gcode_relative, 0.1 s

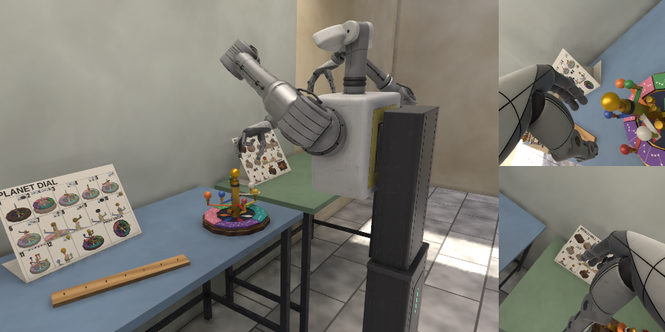R 408 -525 522, 0 0 -100, 100 0 0, 104, tips 9 -10 133, 25 112 135, 7 113 135, -11 113 131. L 494 -75 292, -10 46 -88, -87 -47 -14, 59, tips 12 -14 134, 26 -88 136, 7 -88 135, -11 -43 71. Base. Camera -329 1010 611, 58 -77 -26, -80 -60 -1

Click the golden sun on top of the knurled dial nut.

T2 G91 G1 X-19.8 Y-9.5 Z-0.1 A0.0 B0.0 C0.0 S59.1
